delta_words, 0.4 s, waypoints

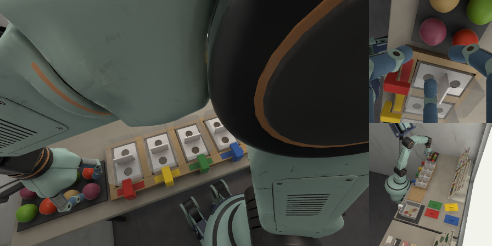R -257 428 96, 1 100 1, -11 0 99, 47, tips 0 -32 147, 28 16 147, -27 16 147. Base. Head -29 57. Camera 528, 0 84 54, 100 0 0

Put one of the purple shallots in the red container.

R left 15 down 15 near 2 ccw 3 tipleft 1 open 1i501500500m500500500 B500500500
